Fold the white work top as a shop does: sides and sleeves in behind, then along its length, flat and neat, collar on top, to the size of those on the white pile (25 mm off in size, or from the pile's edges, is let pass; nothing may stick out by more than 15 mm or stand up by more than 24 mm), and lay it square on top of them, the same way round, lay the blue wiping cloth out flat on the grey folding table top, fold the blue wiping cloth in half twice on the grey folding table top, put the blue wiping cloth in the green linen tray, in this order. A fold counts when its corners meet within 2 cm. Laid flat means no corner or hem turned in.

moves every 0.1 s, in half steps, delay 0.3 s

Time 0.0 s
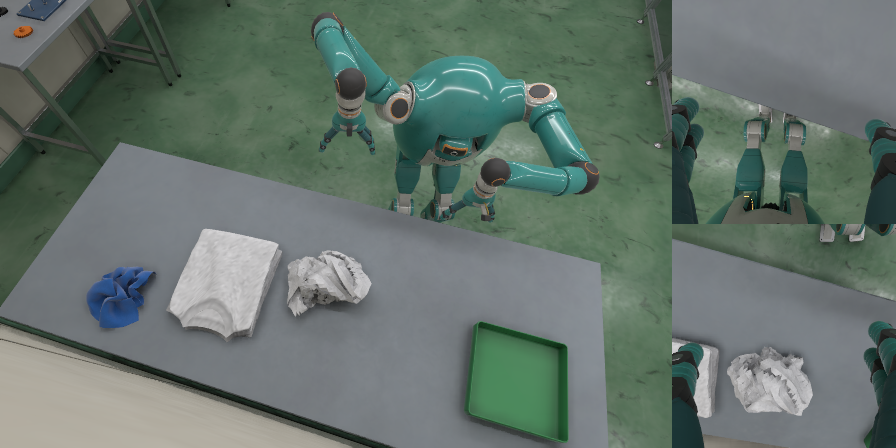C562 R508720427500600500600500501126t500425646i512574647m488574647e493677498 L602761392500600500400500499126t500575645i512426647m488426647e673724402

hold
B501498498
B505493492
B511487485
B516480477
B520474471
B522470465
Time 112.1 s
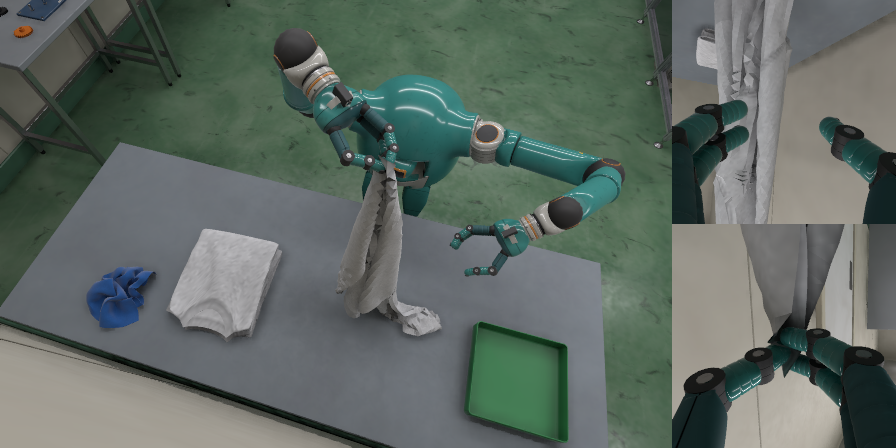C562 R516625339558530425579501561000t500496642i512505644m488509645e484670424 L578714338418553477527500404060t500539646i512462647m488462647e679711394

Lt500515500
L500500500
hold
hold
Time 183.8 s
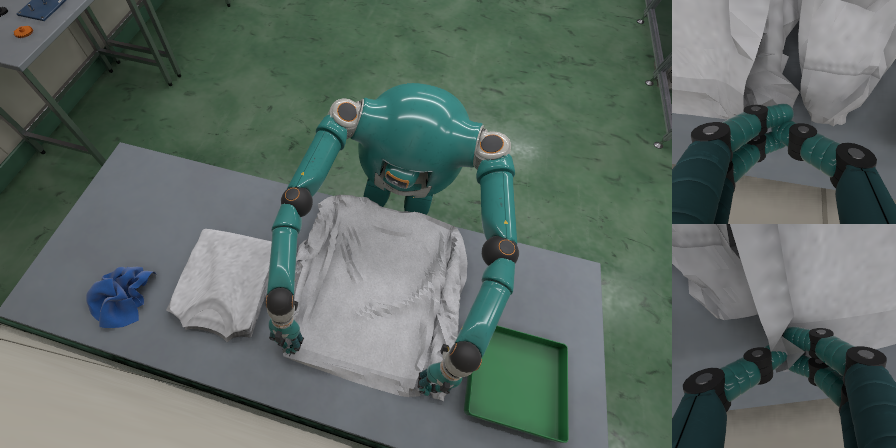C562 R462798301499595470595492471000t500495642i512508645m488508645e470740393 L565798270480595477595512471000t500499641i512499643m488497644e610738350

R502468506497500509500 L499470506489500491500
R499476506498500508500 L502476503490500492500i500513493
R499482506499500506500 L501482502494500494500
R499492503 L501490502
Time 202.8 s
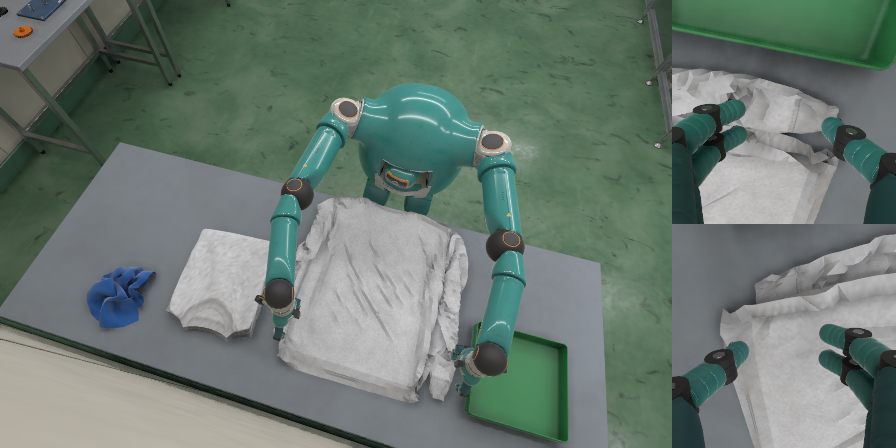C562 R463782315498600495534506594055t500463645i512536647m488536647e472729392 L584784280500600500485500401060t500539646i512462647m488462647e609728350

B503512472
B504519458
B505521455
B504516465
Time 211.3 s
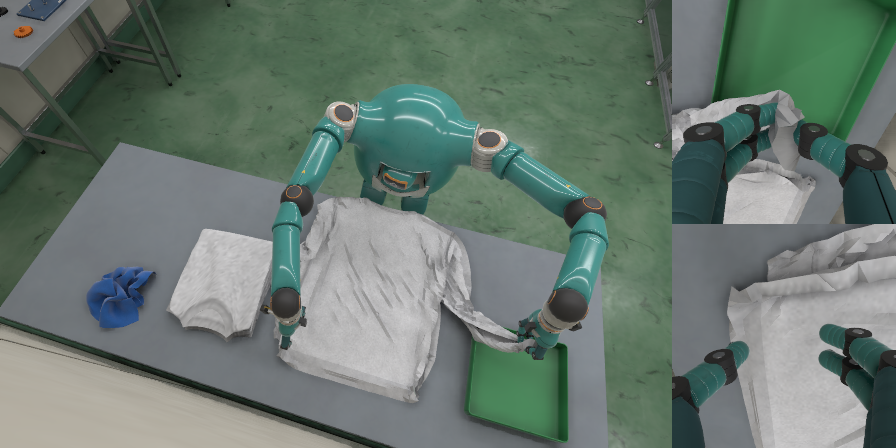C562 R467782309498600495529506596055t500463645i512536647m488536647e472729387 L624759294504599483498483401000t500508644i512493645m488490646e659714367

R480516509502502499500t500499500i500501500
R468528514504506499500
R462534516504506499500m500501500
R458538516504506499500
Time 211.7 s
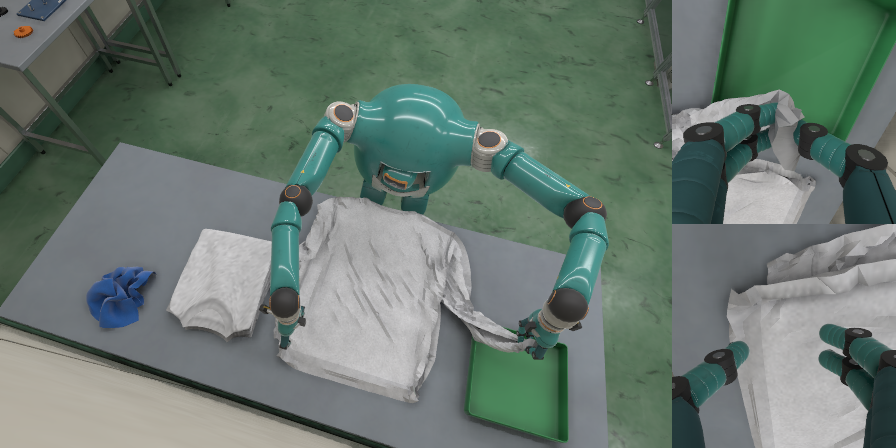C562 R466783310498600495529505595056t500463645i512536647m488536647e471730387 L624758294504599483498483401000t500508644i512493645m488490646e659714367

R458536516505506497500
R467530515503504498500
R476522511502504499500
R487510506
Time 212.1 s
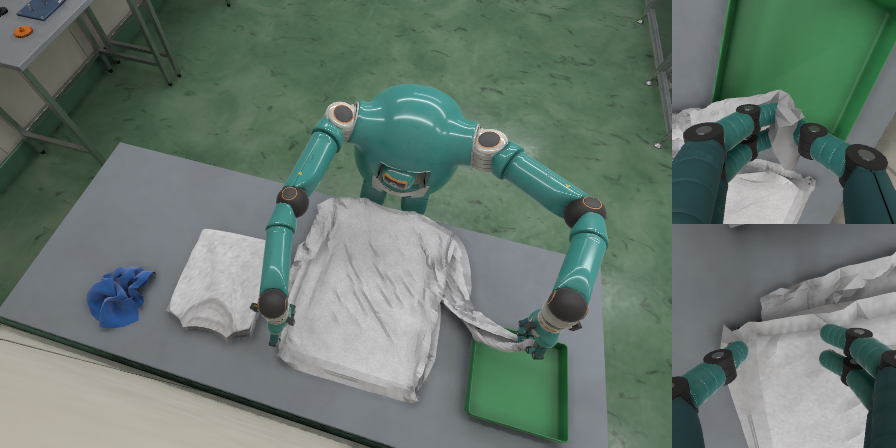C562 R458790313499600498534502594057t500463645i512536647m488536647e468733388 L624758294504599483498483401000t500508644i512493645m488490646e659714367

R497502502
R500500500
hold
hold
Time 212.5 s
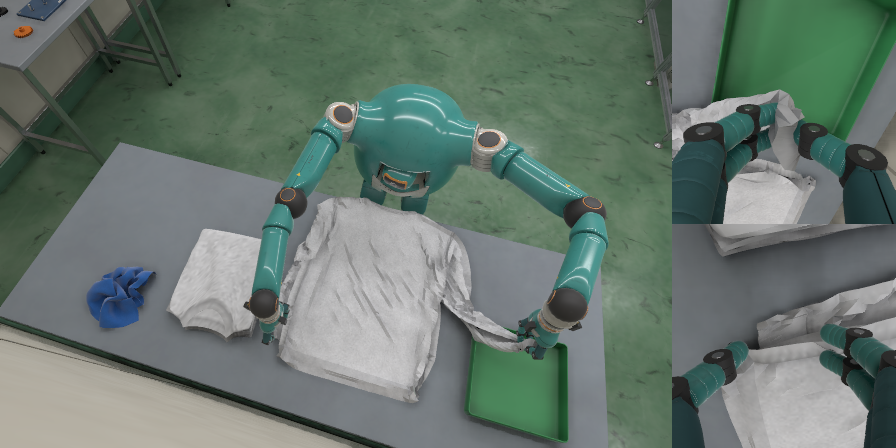C562 R454794315500600500536500593057t500463645i512536647m488537647e467735389 L624758294504599483498483401000t500508644i512493645m488490646e659714367

R497504499501494502500
R494510502501486502500
R491516501500478500500
R487520502500472500500
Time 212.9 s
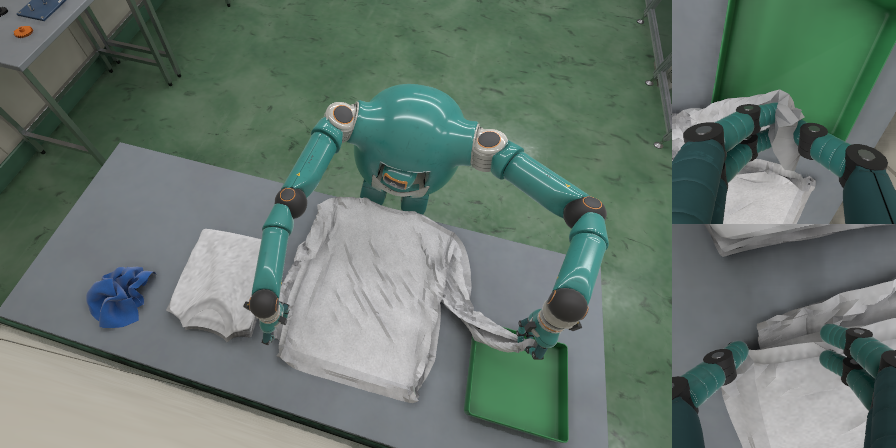C562 R453794315500600500535500594057t500463645i512536647m488537647e467735389 L624758294504599483498483401000t500508644i512493645m488490646e659714367

R489522502500470500500
R492524503500472500500
R496526501500480500500
R499526498
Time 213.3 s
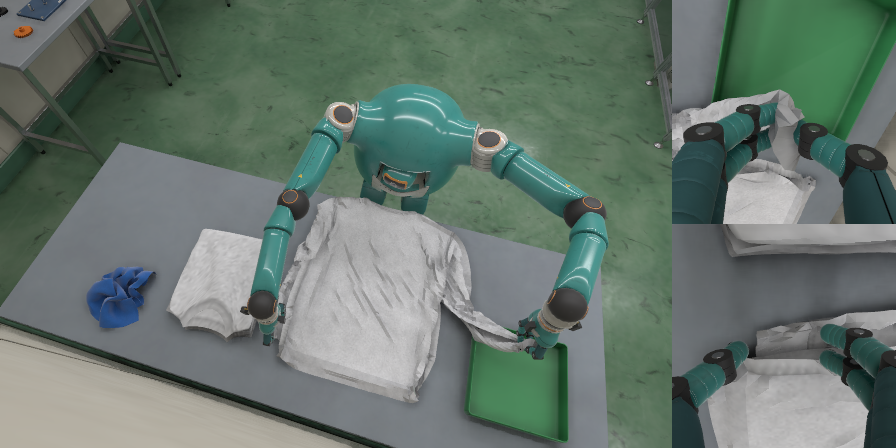C562 R451798316499600500518500598057t500463645i512536647m488537647e468736388 L624758294504599483498483401000t500508644i512493645m488490646e659714367

R502522499
R502516499
R500508500
hold
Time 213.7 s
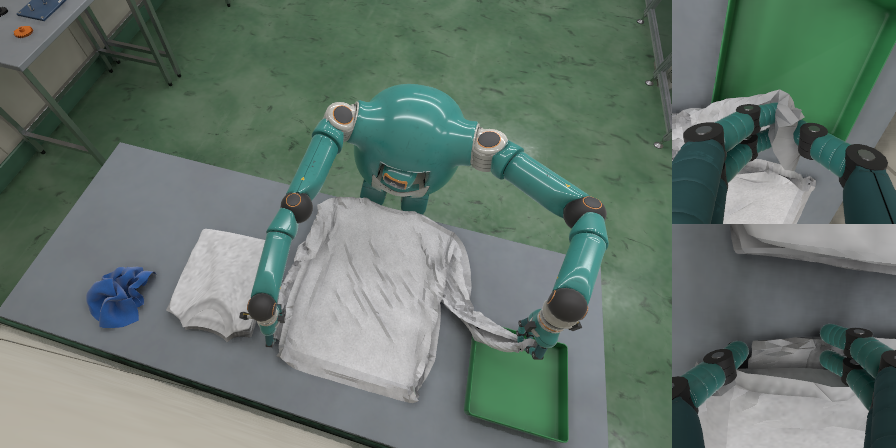C562 R451803316500600500507500600057t500463645i512536647m488537647e471739387 L624758294504599483498483401000t500508644i512493645m488490646e659714367

hold
Rt500503500i500497500m500498500
R500502500t500509499i500493499m500493500
R500502500502500499500t500515497i500488498m500489499e523498492
R498502501t500516496i500487497m500487498
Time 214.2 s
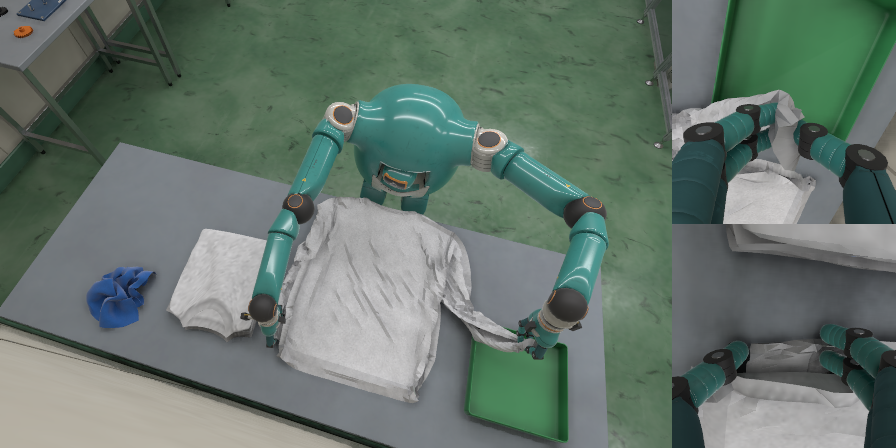C562 R451805316500600500507500600057t500463645i512536647m488536646e472740387 L624758294504599483498483401000t500508644i512493645m488490646e659714367

R500500500t500513497i500488498m500487498
R499500503501500502500t500510498i500491498m500489498
R499502506t500508499i500492499m500491499e489500505
R501500504502500499500t500507499i500493499m500493499
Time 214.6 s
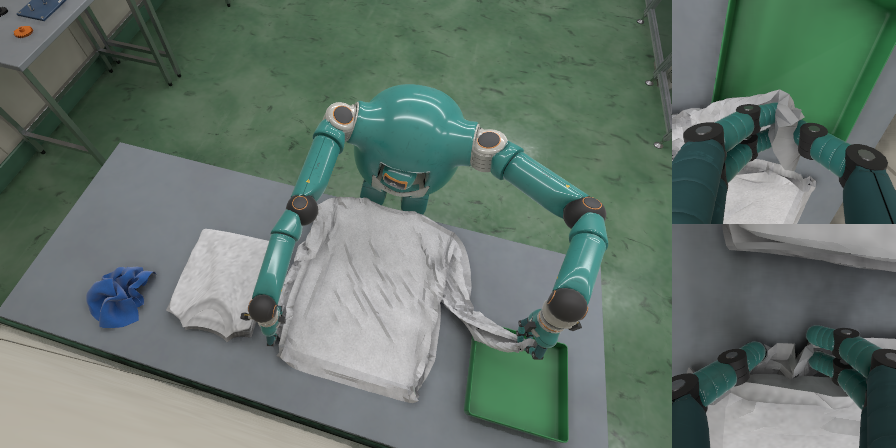C562 R451805316500600501507499600029t500479642i512524644m488525645e475740386 L624759294504599483498483401000t500508644i512493645m488490646e659715367

Rt500506499i500494499m500494499
Rt500505500i500494500m500494500
Rt500504500i500495500m500494500
R498498501t500504500i500495500
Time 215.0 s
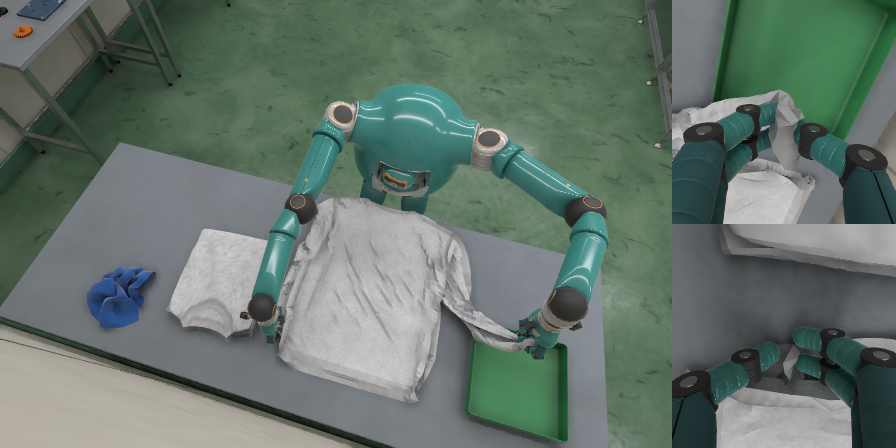C562 R451805317500600502507498600009t500489641i512514643m488515644e473739386 L624758294504598483498483401000t500508644i512493645m488490646e659714367

R499500503t500505499i500495500m500494499
Rt500505499i500495500m500494499
Rt500504499i500496499m500494498
Rt500505499i500496499m500493498
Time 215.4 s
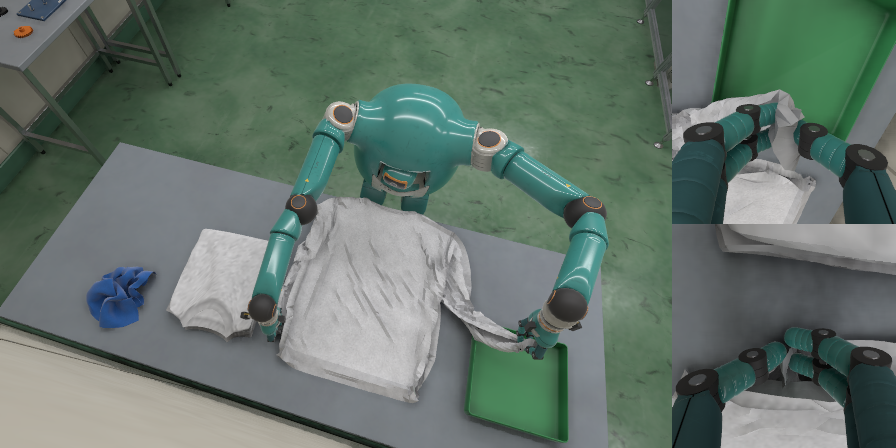C562 R451805317500600502507498600000t500494641i512508643m488510644e474739386 L624758294504599483498483401000t500508644i512493645m488490646e659714367

R500500500501500502500i500496499
Rt500505498m500493498
Rt500506498i500496499m500492498
Ri500495499
Rm500492497
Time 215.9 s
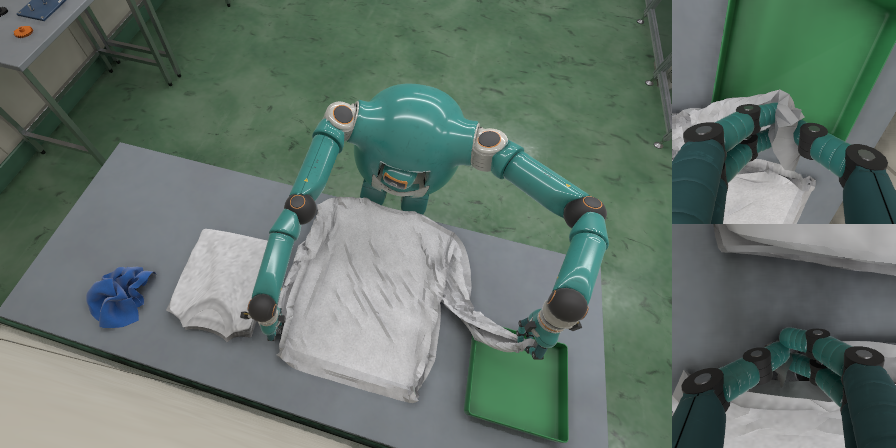C562 R451805317500600503507497600000t500496641i512505643m488508645e474739386 L624758294504599483498483401000t500508644i512493645m488490646e659714367

Rt500507497i500495498m500491497
R498500501t500508497i500494498
R493498504e482500505
R490494507m500490496e466498513
R487488509t500509496i500494497
R486484512499504498500
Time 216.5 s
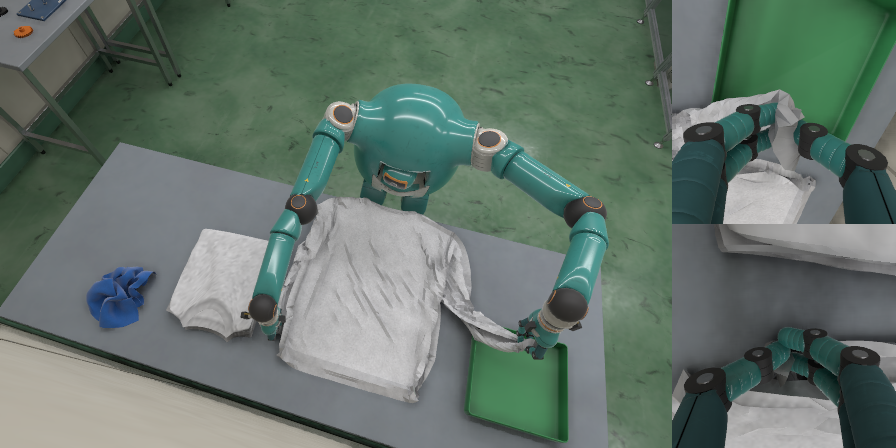C562 R451805317500600503507497600000t500496642i512504644m488508646e474739386 L624758294504599483498483401000t500508644i512493645m488490646e659714367

R489480512499510498500i500493497
R492478513497512499500m500489496
R493476512497514499500
R493476512497514499500
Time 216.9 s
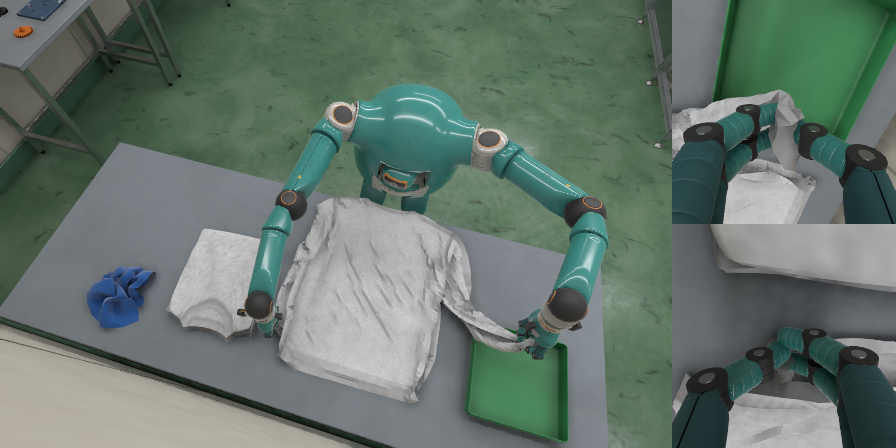C562 R448802319500600503508497600000t500496643i512503644m488508646e465738390 L624759294504599483498483401000t500508644i512493645m488490646e659714367

R497482509497510499500m500489495
R497488507499506498500t500510495
hold
R500498500500502500500
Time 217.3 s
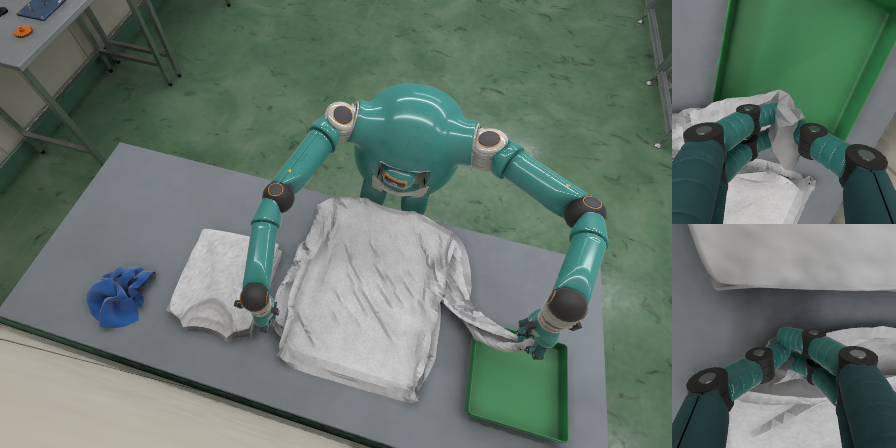C562 R447797322500600501518499598000t500496643i512503645m488507646e456736395 L624758294504599483498483401000t500508644i512493645m488490646e659714367

hold
hold
hold
R497486507 L503500501
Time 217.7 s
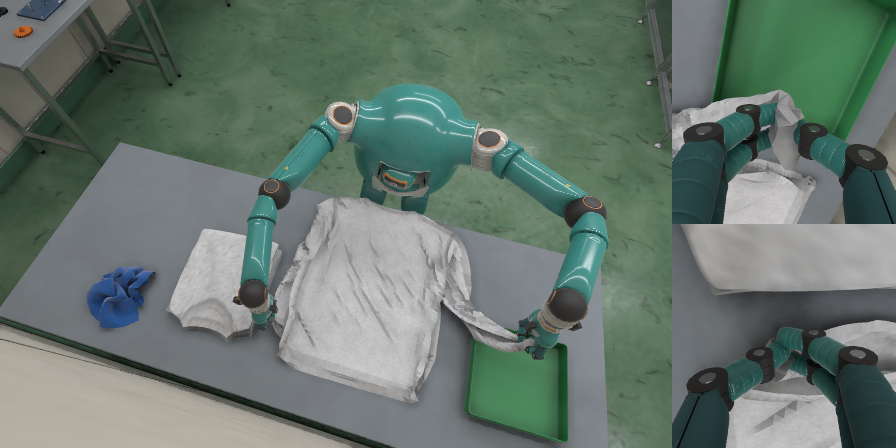C562 R446796322501600500521500598000t500496643i512503645m488507646e454736396 L624759294504599483498483401000t500508644i512493645m488490646e659714367

R495470513 L508500502
R490448521 L514498503
R489436527 L517498503
R486434533500502500500 L518500502500498500500
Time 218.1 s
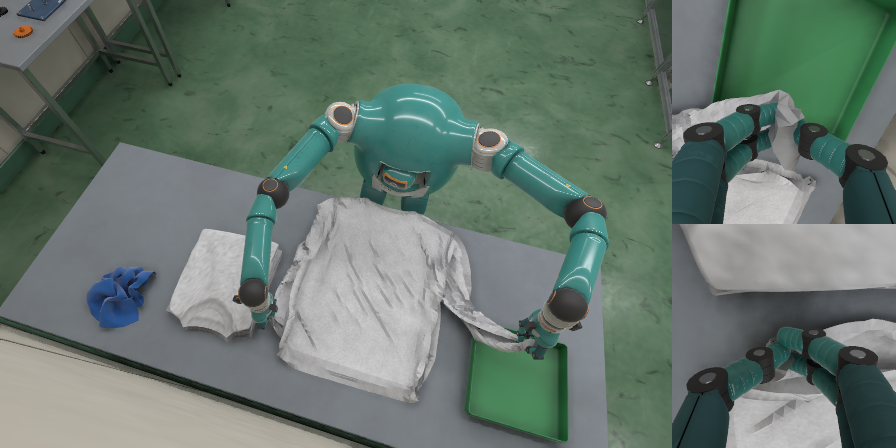C562 R446794323500600500521500598000t500496643i512503645m488507646e454735397 L624759294504599483498483401000t500508644i512493645m488490646e659714367

R481440537498506501500 L523500502500496500500
R475444541497514502500 L526500502500492500500
R469448547495520503500 L528498503498488501500
R464454551495524503500 L533500502499484503500
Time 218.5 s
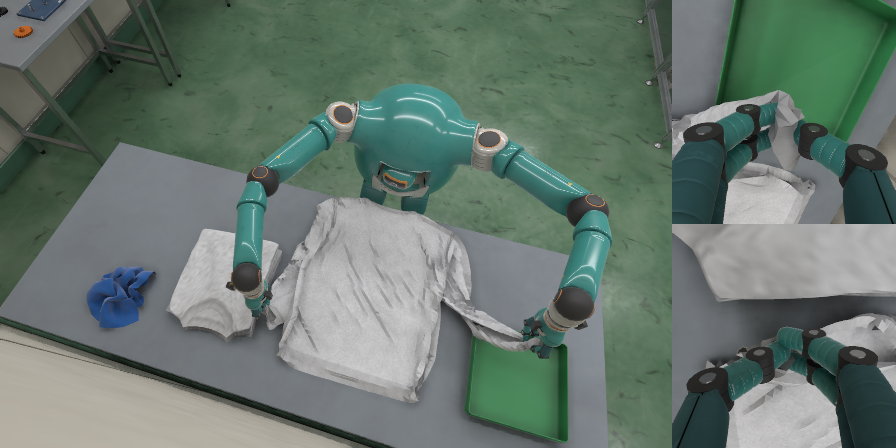C562 R443781330500600500522500598000t500496643i512503645m488507646e447729403 L628758294504599483498483401000t500508644i512493645m488490646e661714368

R461456553494524502500 L536500503499484503500
R461458553494524502500 L534500504500484500500
R459462554495526503500 L534500504500486500500
R458468552495526503500 L537500504500486500500
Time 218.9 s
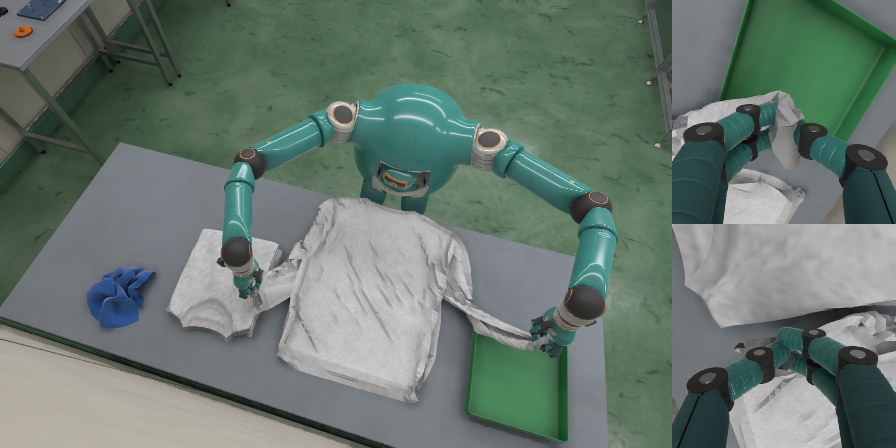C562 R436770340497600496536505593000t500496643i512503645m488507646e437724414 L634758295504599483508483402000t500508643i512493645m488490646e664714370

R455474552495524503500 L541500504498484501500
R452484554498524504500 L542502505500484500500
R450492555498524504500 L541504506500486500500
R448494555498524504500 L543502507500486500500
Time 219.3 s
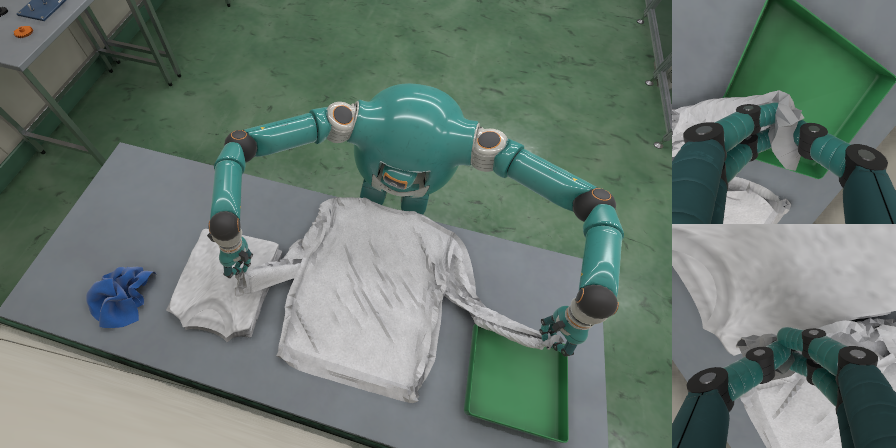C562 R427762351493599492553511584000t500496643i512503645m488507646e430720427 L642758296505598484519483403000t500508643i512493645m488490646e667714373

R446494556498524504500 L545502506500486500500
R446498556499524503500 L548502506500484500500
R446498556499524503500 L546502508500484500500
R447500557498524504500 L547502509500484500500
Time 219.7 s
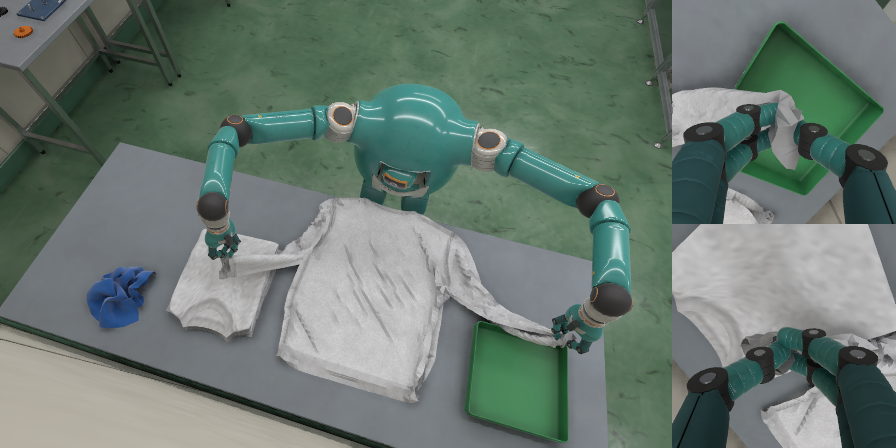C562 R416760363489599491567514573000t500497643i512503645m488507646e426717439 L652759297507598484530483406000t500508643i512493645m488490646e671714376

R450500558497524502500 L549504512500484500500
R454502560498526501500 L550508517500484500500
R458506562498526501500 L552510520500482500500
R460508563498526501500 L552510520500480500500
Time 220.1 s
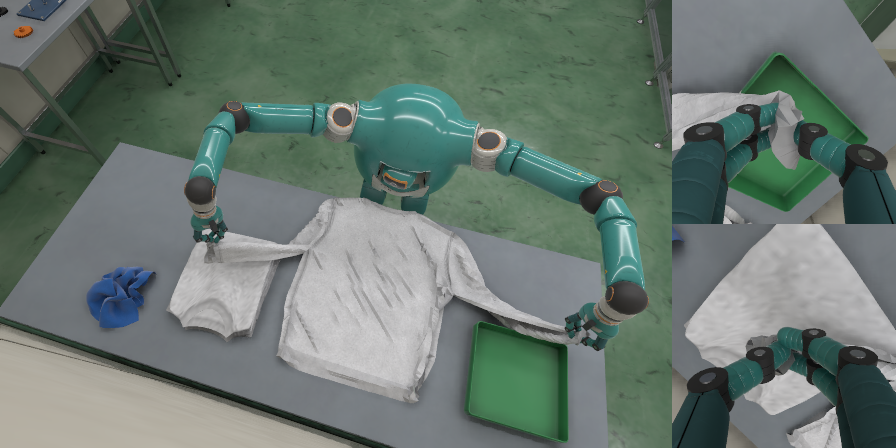C562 R404760375485599492578517560000t500497643i512503645m488507646e424715451 L662759299508598485540483410000t500508643i512493645m488490646e674714379

R460508566500526500500 L552508523498478501500
R460508566500526500500 L554508524498480501500
R460508563499524498500 L553508522500480500500
R470506552499520498500 L544506519500484500500
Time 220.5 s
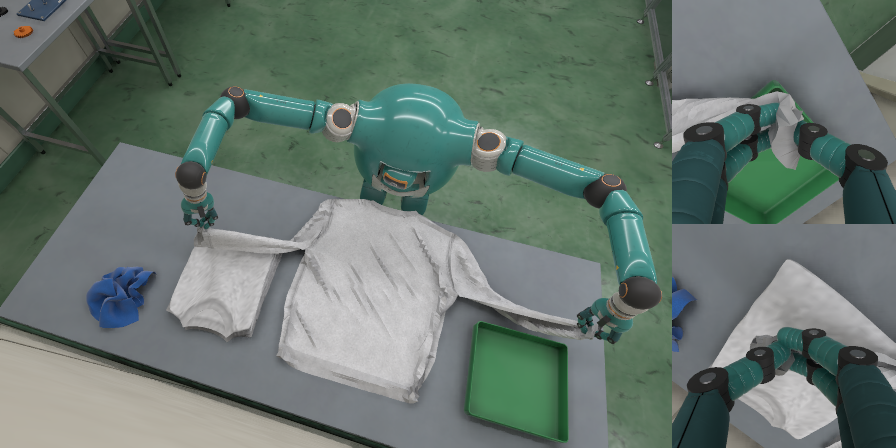C562 R395761388483598494589518543000t500497643i512503645m488507646e424712462 L673761303510598486553483417000t500508643i512493645m488490646e678714384

R479506536500514500500 L531504513500488500500
R489504519501508502500i500493497 L516504506
L506502501500498500500
R498500501500500500500
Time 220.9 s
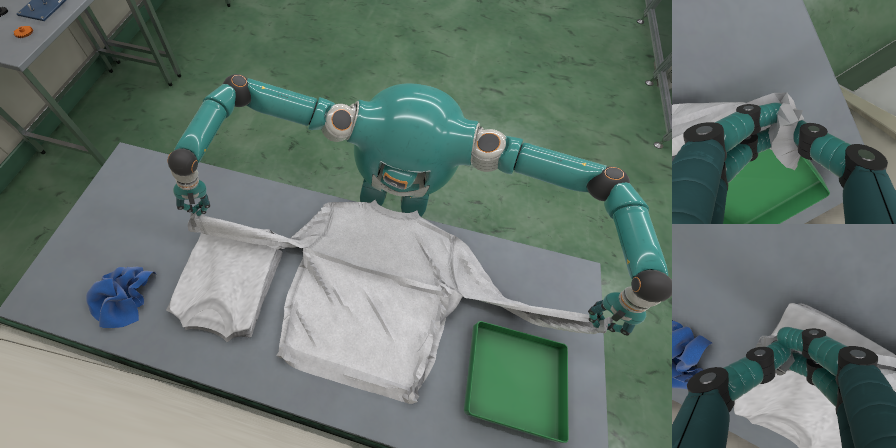C562 R388763400483598496594517528000t500497643i512503645m488507646e425708471 L683763308511598487563483425000t500507643i512493645m488490646e682713389

hold
hold
hold
hold
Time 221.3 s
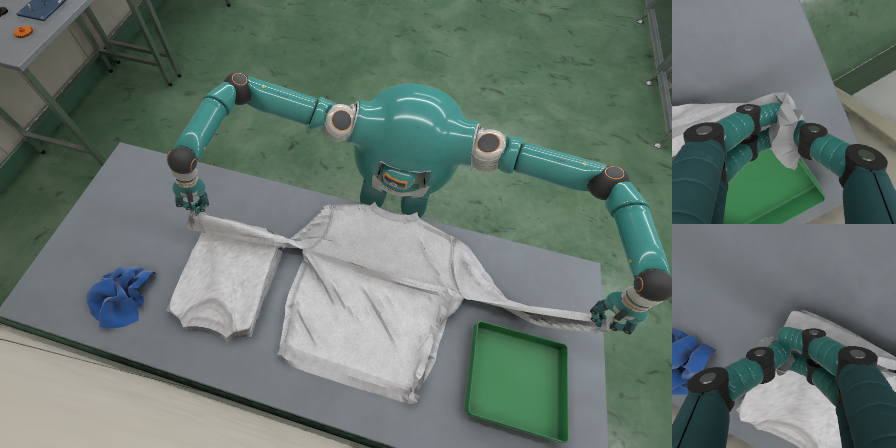C562 R387763402483598497595518526000t500497643i512503645m488507646e426707473 L684763308512598487565483426000t500507643i512493645m488490646e682713390

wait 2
R508492487497506499500 L486492497498494501500
R519484475496514498500 L469484494497486502500
R529476461494522499500 L452474489496480505500
R537472451493526497500 L439468485496474505500
R540468449492528496500 L433466487494472506500
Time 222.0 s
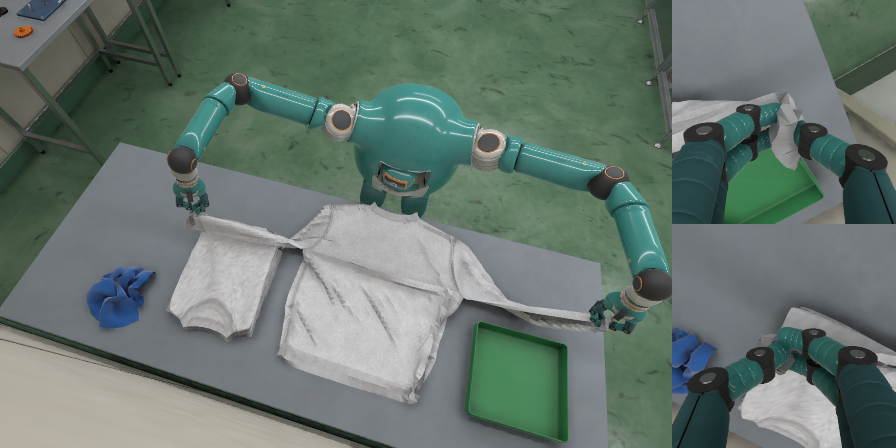C562 R388762400483598496596518523000t500497643i512503645m488507646e426707472 L682762308511598487567482428000t500507643i512493645m488490646e682713390

R540468452491530497500 L436468488496470508500
R537468458492530498500 L444468489496468508500
R533470463492532498500 L449470493494466506500
R528472469492532498500 L455472494494466506500e485488488
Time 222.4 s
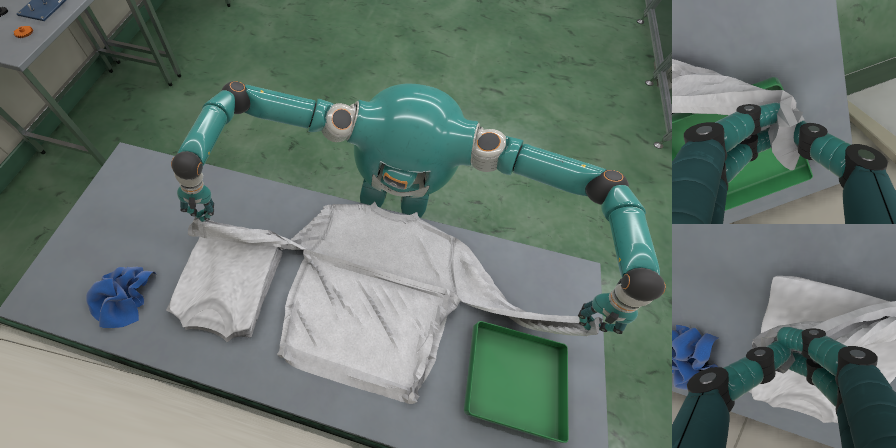C562 R396756390484599494599516503000t500497643i512503645m488507646e424710466 L669756305510598485580483443000t500507643i512493645m488490646e679712386

R528472474491532497500e502498477 L459472496494466509500
R526472475492532496500 L462472497494466509500
R526470475492532498500 L463472496494466506500
R526474478492534498500 L463472496494464506500
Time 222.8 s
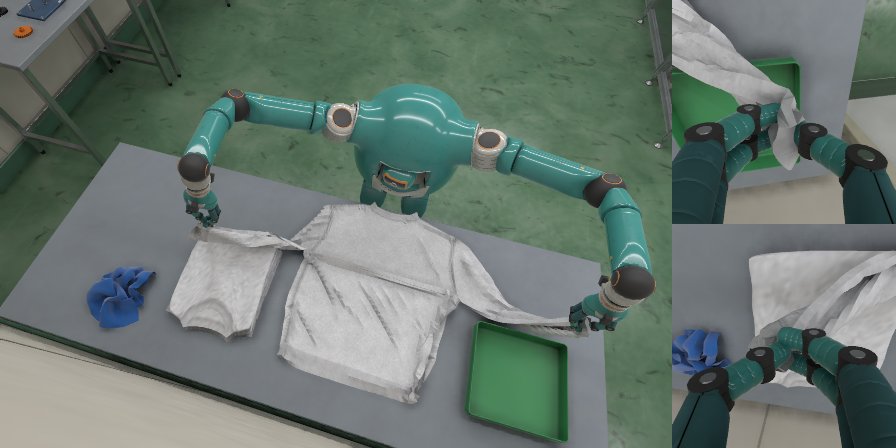C562 R403750383484598492597514478000t500497643i512503645m488507646e424711460 L659749303509598484593486465000t500507643i512493645m488490646e676711382

R524474479492534498500 L463474499496464508500
R523476480493532497500 L467476498496466508500
R522480483493532497500 L472480497494466506500
R517484486492532498500 L477484498494466506500
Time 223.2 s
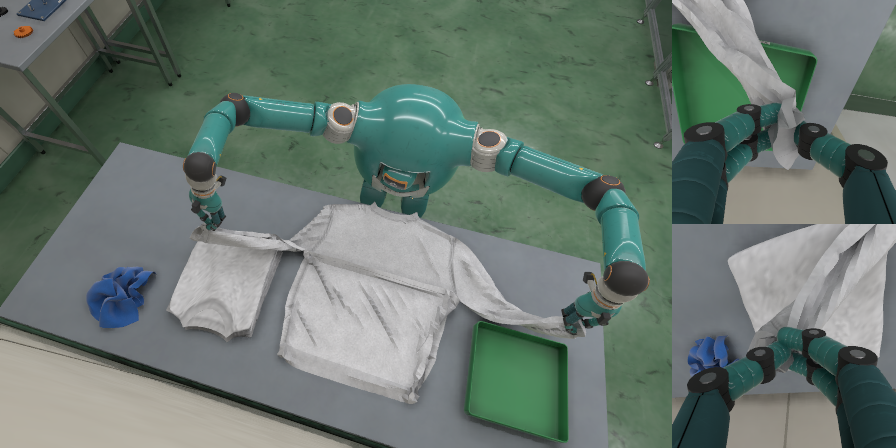C562 R408744378483598490588511454000t500497643i512503645m488507646e424711455 L651743303509598482599490491000t500507643i512494645m488490646e673710379

R512488489492532498500 L483488500494464506500
R512492492492532496500 L488492501496464508500
R510492493493532497500 L489492502496466508500
R508492494493532497500 L491492501494466506500
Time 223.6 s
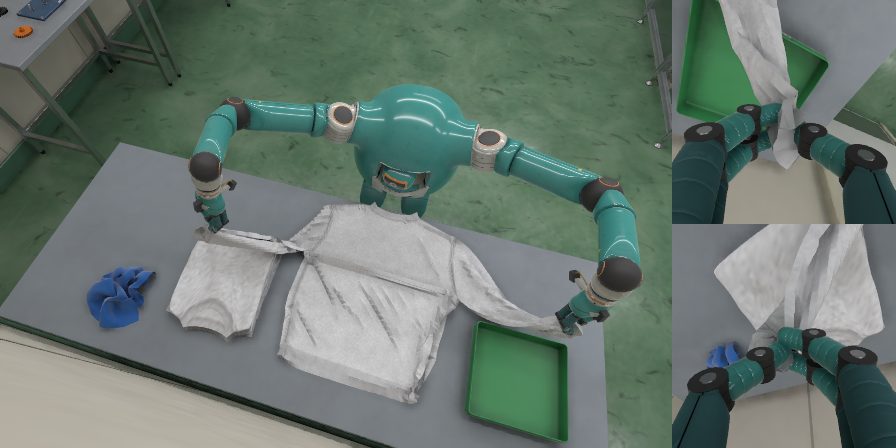C562 R412739374482598488575506434000t500497643i512503645m488507646e425711450 L645739302509598480598495517000t500507643i512494645m488490646e670708377

R509492496493532497500 L490492499494466506500
R509492496492532498500 L488494501496466508500
R508494494492530498500 L489494502496466508500
R507496496494524499500 L493494500496472505500e498492501
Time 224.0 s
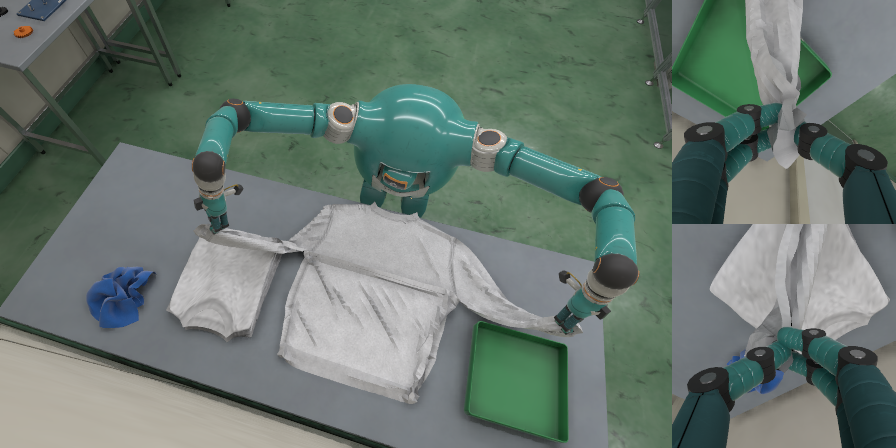C562 R415738373481597488557501418000t500497643i512503645m488507646e425711449 L643737302509597479591501542000t500507643i512494645m488490646e669708377

R505496497496518498500 L494494499497480502500
L497498499498490501500
R500502500500504500500
hold
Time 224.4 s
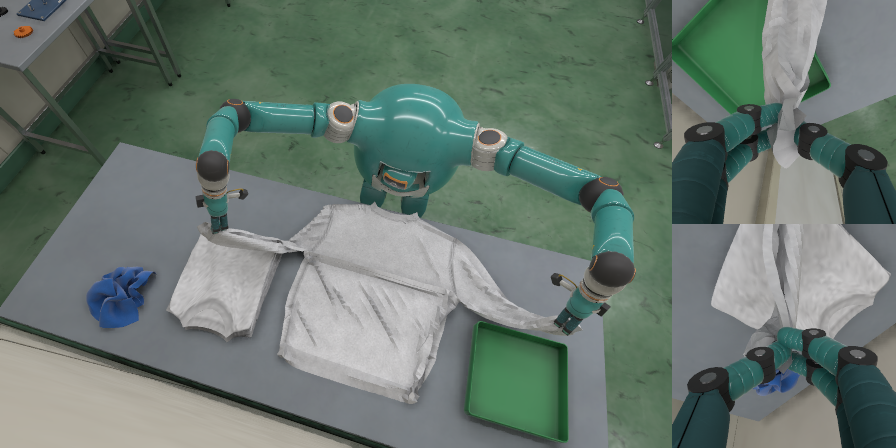C562 R416736372480597487539496408000t500497643i512503645m488507646e425710448 L641736302510597478579506561000t500507643i512494645m488490646e669707376

hold
hold
hold
hold
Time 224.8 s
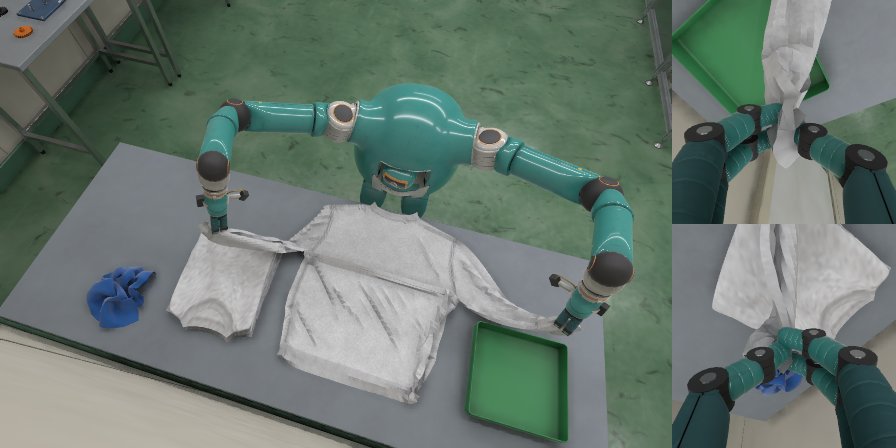C562 R416736372479597487536495407000t500497643i512503645m488507646e425710448 L641736302510597478577507563000t500507643i512494645m488490646e669707376

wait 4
R508488497497498502500
R514474493492498503500
R524460489489498505500
R529450485487496506500
R530444484486496507500
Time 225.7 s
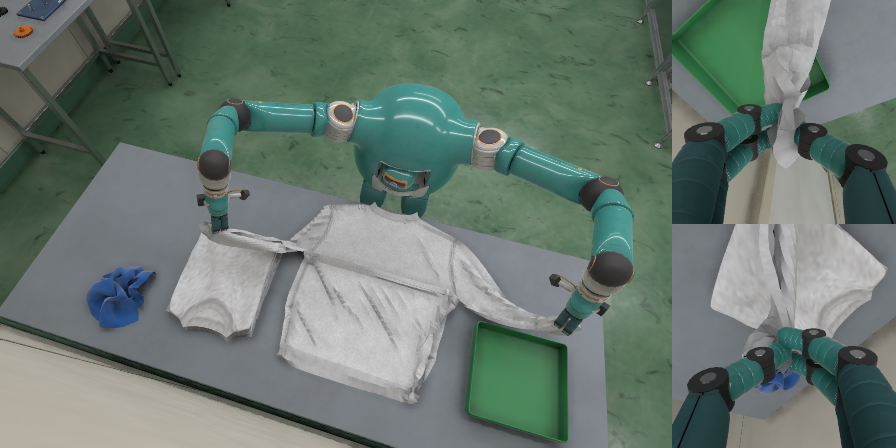C562 R417734371479597485537494407000t500497643i512503645m488507646e425710448 L641736302510597478577507563000t500507643i512494645m488490646e669707376

R530444484486496507500
R533444485487494509500
R534444487487496509500
R535444488486494507500
